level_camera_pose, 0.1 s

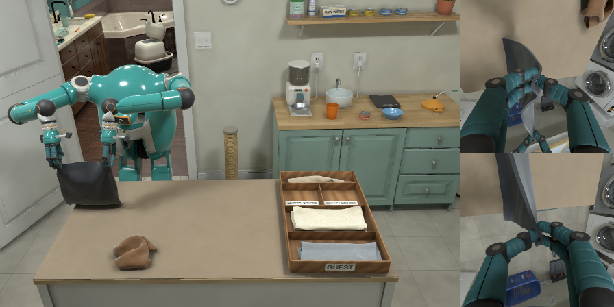R -726 849 1472, 11 94 -32, -2 -32 -95, 0, tips 0 -4 142, 12 7 144, -12 7 144. L -523 849 1469, -13 94 -32, 0 -32 -95, 0, tips 0 5 142, 12 -7 144, -12 -8 145. Base. Camera 1878, -2 48 87, 100 3 0
R318712618511594468498468405000t500500500i500500500m500500500 L369712617487594468500468405000t500500500i500500500m500500500 B500500500

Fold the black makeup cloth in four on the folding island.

R318715615511593466497466406000t500515491i500487494m500488494 L369715614487593466500465406000t500485491i500513494m500514493
